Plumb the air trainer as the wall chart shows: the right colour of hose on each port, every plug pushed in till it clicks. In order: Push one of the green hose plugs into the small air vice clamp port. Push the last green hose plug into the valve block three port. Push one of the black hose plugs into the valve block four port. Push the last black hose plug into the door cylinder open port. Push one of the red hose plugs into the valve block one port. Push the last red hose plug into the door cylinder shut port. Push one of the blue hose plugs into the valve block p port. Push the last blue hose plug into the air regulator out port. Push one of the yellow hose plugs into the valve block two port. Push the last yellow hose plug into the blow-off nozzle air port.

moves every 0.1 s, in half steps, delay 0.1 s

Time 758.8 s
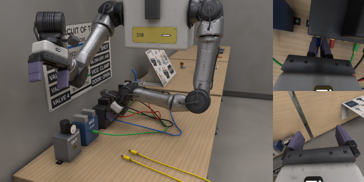C519 R438550421502587452457457421094e434563505 L466632541448583520536500593020e566596501

hold
hold
L504492497
L514474493
L530456497500502500500
L555446510500510500500
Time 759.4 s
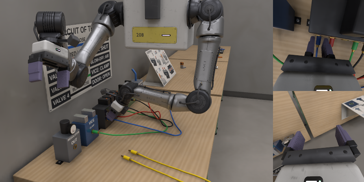C519 R438550421502588452457457421094e434563505 L467629540448583520536500593023e567596500

L572452530500522500500
L584472553500530500500
L585492569502536501500
L581500576502540501500
L577500572500540500500
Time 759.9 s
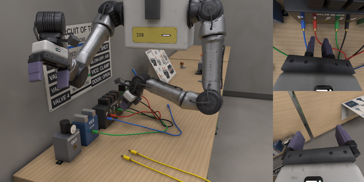C519 R438550421502587452457457421094e434563505 L486620549452582530554500584023e578595495

L573500565500540500500
L572502563503540499500
L572500563502540501500
L572500563500540500500
L570500562500540500500e497498492
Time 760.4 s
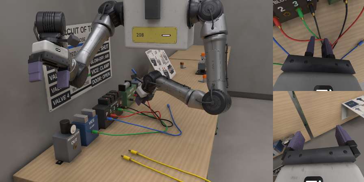C519 R438550421502587452457457421094e434563505 L506620566466582546581500559023e583595493

L571500560501538498500
L575500562503538499500
L579502566502540501500
L584506571500540500500
L585510569500536500500
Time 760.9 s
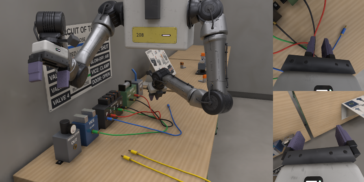C519 R438550421502588452457457421094e434563505 L526620583484582556596500527023e583595494

L581516563501530498500
L569520550501524498500
L549518536500514500500
L530512521
L515504509
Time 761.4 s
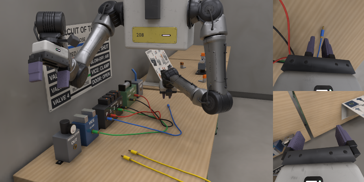C519 R438550421502588452457457421094e434563505 L545624597498582558600500503023e585597500

hold
hold
hold
hold
L501516507
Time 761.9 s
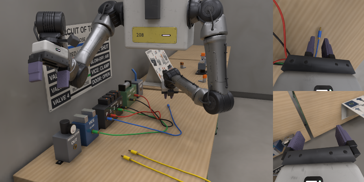C519 R438550421502587452457457421094e434563505 L547625598498582558600500503023e587597501

L505534513e516502517
L507550519e530504530
L509556522e526504530
L506554520500500500500e509504522
L502546514500500500495
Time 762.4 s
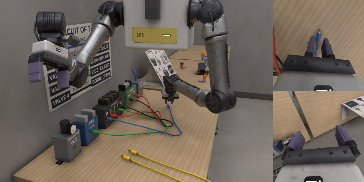C519 R438550421502588452457457421094e434563505 L548636603499582558600500503023e591598506

L500536509
L501524507
L500512504
L500504500
hold
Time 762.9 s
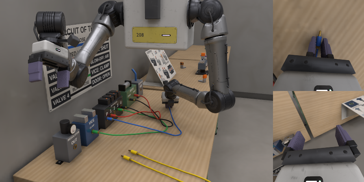C519 R438550421502588452457457421094e434563505 L548642605498582558600500503018e591598508

L498502499500500500481
hold
L498502499
hold
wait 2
L500480500
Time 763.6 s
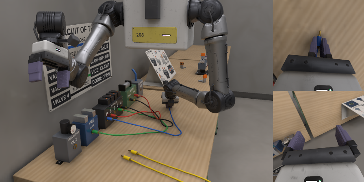C519 R438550421502588452457457421094e434563505 L548642605499581558600500503012e591598508

L499454497
L494426493
L487414481500498500500
L469432454500492500500
L448460427500484500500
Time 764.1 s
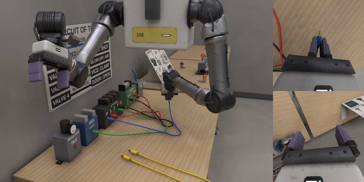C519 R438550421502588452457457421094e434563505 L546627602498581558600500504012e591598507

L439486409500480500500
L436496406500480500500
L436502406500478500500
L434502405500476500500
L434502405500474500500
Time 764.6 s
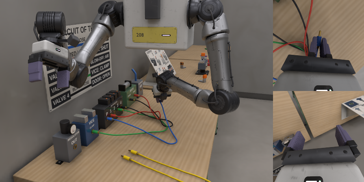C519 R438550421501587452457457421094e434563505 L530624578487581557597500522012e590594493

L434500405500472500500
L434502405500472500500
L434502405499472502500
L434502405499470502500
L436502406500470500500
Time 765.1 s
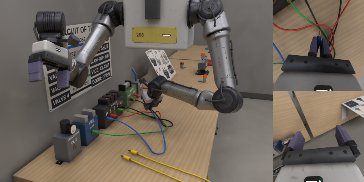C519 R438550421501587452457457421094e434563505 L512624553473581552589500546012e589589481

L436502406500470500500
L435500403500470500500
L435500403500470500500
L435500403500470500500
L436502406499472502500
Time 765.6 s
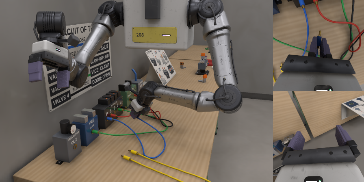C519 R438550421502587452457457421094e434563505 L494624528461581543573499568012e587585474

L436502406499472502500
L437500404500472500500
L435500403500474500500
L435500403500476500500
L437500404497476501500
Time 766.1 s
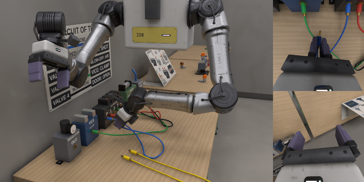C519 R438550421501587452457457421094e434563505 L477625503451581532554499584012e580582470

L437500404497478501500
L439502405500480500500
L437502404500484500500
L436504410500488500500
L434516434
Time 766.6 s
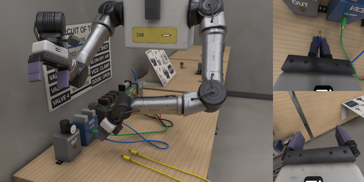C519 R438550421501587452457457421094e434563505 L460625478446581523538499592012e568578466

L434530458
L448534484
L466528502
L486516507
hold
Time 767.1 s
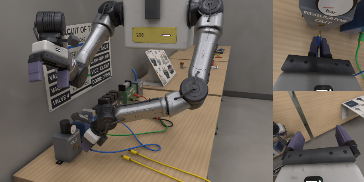C519 R438550421501588452457457421094e434563505 L447632471446581522537499593012e551575469

hold
hold
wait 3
L494500504498498499500
L486500507496494498500
L482498509
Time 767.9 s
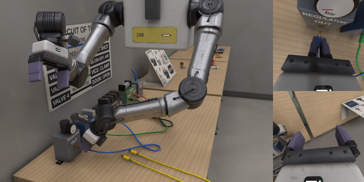C519 R438550421502587452457457421094e434563505 L446632472446581521536500593012e550576469

L483498508
L482500505
L481500507
L481498508e481492502
L474496512501500503500
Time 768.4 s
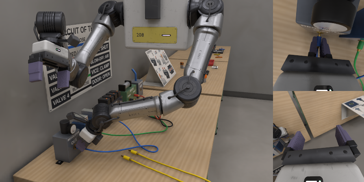C519 R438550421502587452457457421094e434563505 L442632473446582519534500594012e546575471

L466494515502500505500
L466492515
L465490517
L466490515
L475492510
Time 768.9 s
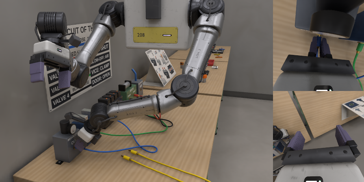C519 R439550421502587452457457421094e434563505 L440632474447583519534500594012e543574472

L489498504502502505500
L500500500501500503500
L505502498500500500500
hold
L505502498
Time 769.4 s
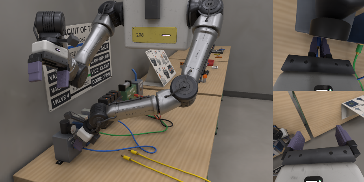C519 R438550421501588452457457421094e434563505 L439632474446582520535501594012e543574472

hold
hold
L503500499500500500500
hold
hold
L503500499
L500500500
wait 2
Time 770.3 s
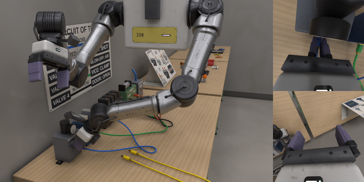C519 R438550421502587452457457421094e434563505 L439632474446582520535501594012e544574472

hold
L500500500500500500511
hold
hold
hold
L503496499
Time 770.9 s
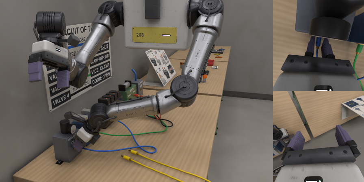C519 R438550421502587452457457421094e434563505 L439632474446582520535501594023e543574472

L516482494
L532466489
L552456483499504497500
L568454483501508498500
L585468485500512500500
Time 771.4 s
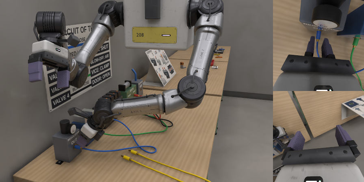C519 R438550421502587452457457421094e434563505 L446626472446582520536501593023e551574467

L599486487500516500500
L604498490501520498500
L604502490503520499500
L603506487502520501500
L602510486502520501500
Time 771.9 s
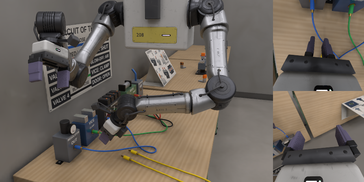C519 R438550421502587452457457421094e434563505 L470621468450582527549500587023e574572459

L593514486501516498500
L578516488501512498500
L556514493e546488497
L536510495
L515504496
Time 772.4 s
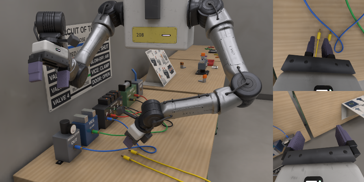C519 R438550421502587452457457421094e434563505 L493625465454582534559500581023e594569457

L505502498
hold
hold
hold
L493516506
L486534511
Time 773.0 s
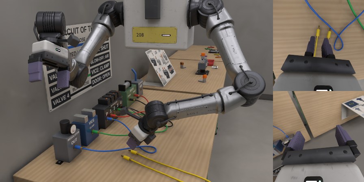C519 R438550421502587452457457421094e434563505 L495625464454582534559500581023e595568457

L482550516
L482556516
L485554513
L486548511498500499495
L490536506
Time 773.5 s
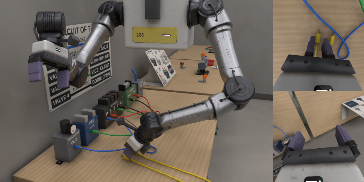C519 R438550421501588452457457421094e434563505 L490638468454582534559499581023e589574461

L494526504
hold
L500504500
hold
L500504500500500500481
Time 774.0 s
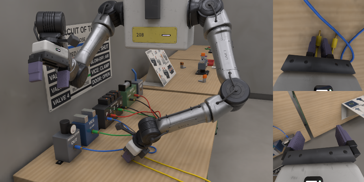C519 R438550421502587452457457421094e434563505 L489642469455583533559500581019e586576463

hold
hold
hold
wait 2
L503486512
L506468525
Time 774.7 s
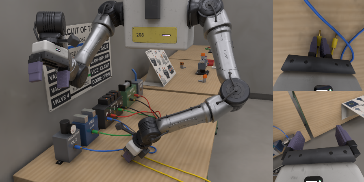C519 R438550421502587452457457421094e434563505 L489642469455583533559500581012e586576463

L508446544
L513438557502496501500
L518444575502494501500
L521458587500492500500
L520472598500492500500
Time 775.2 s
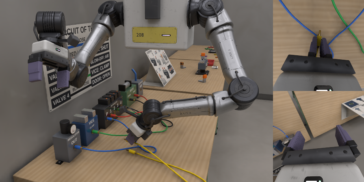C519 R438550421502587452457457421094e434563505 L494628486453583531556500583012e595576465

L521482601502492501500
L520488602502490501500
L517490601500490500500
L509490602500490500500
L502492603500490500500
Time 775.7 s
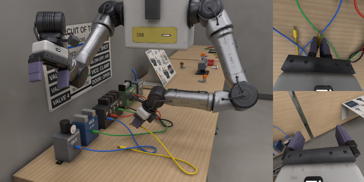C519 R438550421502588452457457421094e434563505 L498625510451582528549500587012e600583475

L492494602500490500500
L481496602500490500500
L471500599500490500500
L466504599500490500500
L461508597500492500500
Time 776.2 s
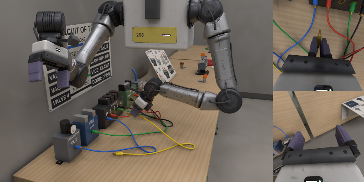C519 R438550421502588452457457421094e434563505 L495624536448582523541500591012e596594495

L457514590500494500500
L452524573500496500500
L452532555
L461530530
L473524514
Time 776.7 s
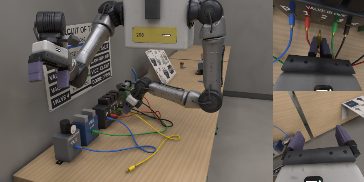C519 R438550421502588452457457421094e434563505 L483630556447582521537500593012e584600514

L487514505
hold
hold
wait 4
L494498504500498500500
L486498507
